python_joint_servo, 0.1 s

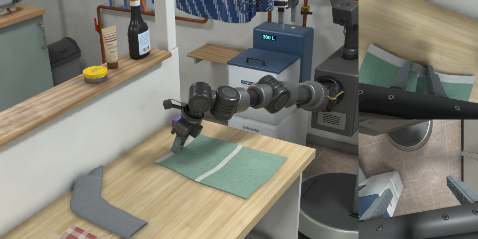R joints 159 -6 -121 67 66 106 -57, 312 50 207, 0 0 -100, 0 100 0, 110. L joints 170 63 125 23 41 86 -30, 305 884 18, 42 3 -91, 8 -100 0, 31. Torso joints 369. Camera -604 2133 879, 52 -73 -44, -82 -57 -4
right.servo_j([2.776, -0.102, -2.118, 1.173, 1.151, 1.855, -1.002])
right.gripper.move(0.110)
left.servo_j([2.963, 1.104, 2.174, 0.406, 0.714, 1.494, -0.528])
left.gripper.move(0.031)
torso.move(0.369)

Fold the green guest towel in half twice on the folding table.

right.servo_j([2.773, -0.104, -2.113, 1.167, 1.142, 1.859, -1.005])
left.servo_j([2.957, 1.111, 2.175, 0.405, 0.713, 1.487, -0.532])
left.gripper.move(0.021)
